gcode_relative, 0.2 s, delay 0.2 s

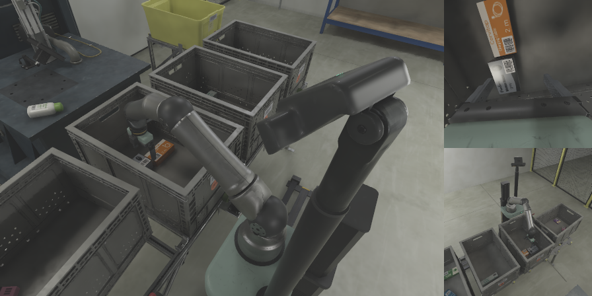R 658 -120 161, 0 0 -100, -99 12 0, 110. Base. Camera -38 417 1047, 34 -60 -72, -85 -52 3

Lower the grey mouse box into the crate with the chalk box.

G91 G1 X16.7 Y8.0 Z-10.9 A0.0 B-0.2 C2.8 S110.0
